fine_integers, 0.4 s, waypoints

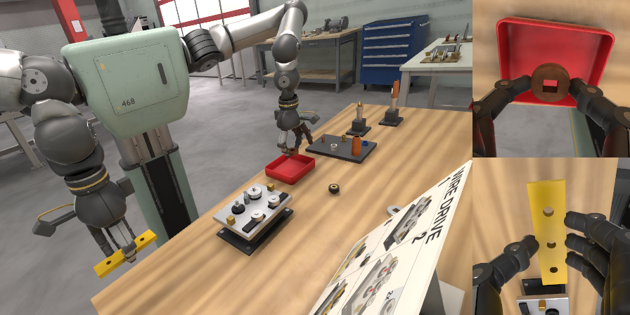R 453 -219 154, 0 0 -100, -99 -16 0, 24, tips 0 -21 144, 23 20 146, 0 20 146, -23 20 146. L 346 345 91, -1 0 -100, 16 -99 0, 33, tips 0 25 145, 23 -80 144, 0 -26 146, -23 -88 141. Base. Camera 897 -206 497, -76 46 -46, 58 79 -17
45311,-21874,15442,23890,-20370,24,2367,0,-2096,14447,2303,2041,14584,0,2042,14578,-2303,2031,14569,34648,34530,9058,31309,2551,-133,3329,0,2537,14465,2303,-8039,14443,0,-2562,14630,-2303,-8793,14071,0,0,0

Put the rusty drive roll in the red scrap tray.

45298,-21910,15450,23814,-20441,17,905,0,746,13124,2303,278,13911,0,361,14013,-2303,192,13818,34585,34891,6871,31395,1991,-20,1844,0,364,13680,2303,-8060,14432,0,807,13184,-2303,-8785,14077,32,11,2
